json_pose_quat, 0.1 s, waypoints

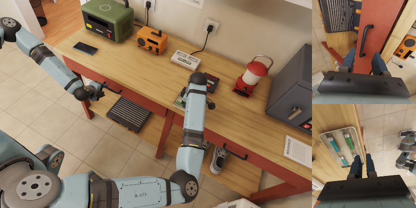R 667 -473 222, 0 0 -100, -100 2 0, 14. L 592 -4 98, 76 1 -65, 65 1 76, 46. Camera 115 -524 948, 54 21 -82, 48 -87 9
{"right": {"position": [0.667, -0.473, 0.222], "rotation": [0.002, 0.701, -0.713, -0.001], "gripper": 0.014}, "left": {"position": [0.592, -0.004, 0.098], "rotation": [0.295, 0.637, 0.647, 0.298], "gripper": 0.046}}

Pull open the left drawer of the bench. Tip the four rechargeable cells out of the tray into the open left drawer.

{"right": {"position": [0.675, -0.472, 0.211], "rotation": [0.000, 0.703, -0.712, 0.002]}, "left": {"position": [0.602, -0.004, 0.084], "rotation": [0.299, 0.641, 0.640, 0.299], "gripper": 0.049}}
